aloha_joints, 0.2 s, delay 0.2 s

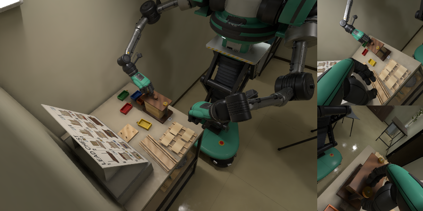R joints 58 59 -77 79 -64 68 88, 438 -278 939, 1 0 -100, -13 99 0, 36, tips 15 21 124, 24 72 125, 6 72 125, -10 41 66, -22 40 59. L joints 55 24 -29 73 78 -101 -72, 526 136 1110, 9 -1 -100, 21 98 0, 13, tips 15 -33 124, 24 -61 125, 7 -61 125, -10 -40 66, -21 -39 60. Torso joints 406. Base. Camera 862 297 1672, -41 -48 -78, -67 74 -9
[0.954, 0.415, -0.514, 1.278, 1.358, -1.756, -1.261, 0.14, 0.015, -0.033, 0.124, 0.024, -0.061, 0.125, 0.007, -0.061, 0.125, -0.010, -0.040, 0.066, -0.021, -0.039, 0.060, 1.011, 1.037, -1.344, 1.379, -1.117, 1.179, 1.539, 0.37, 0.015, 0.021, 0.124, 0.024, 0.072, 0.125, 0.006, 0.072, 0.125, -0.010, 0.041, 0.066, -0.022, 0.040, 0.059, 0.406, 0.000, 0.000, 0.000]

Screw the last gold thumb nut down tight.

[0.953, 0.415, -0.514, 1.278, 1.358, -1.756, -1.261, 0.14, 0.015, -0.033, 0.124, 0.024, -0.061, 0.125, 0.007, -0.061, 0.125, -0.010, -0.040, 0.066, -0.021, -0.039, 0.060, 1.113, 0.811, -1.397, 1.133, -1.226, 1.584, 1.044, 0.37, 0.015, 0.021, 0.124, 0.024, 0.072, 0.125, 0.006, 0.072, 0.125, -0.010, 0.040, 0.066, -0.021, 0.039, 0.060, 0.406, 0.000, 0.000, 0.000]
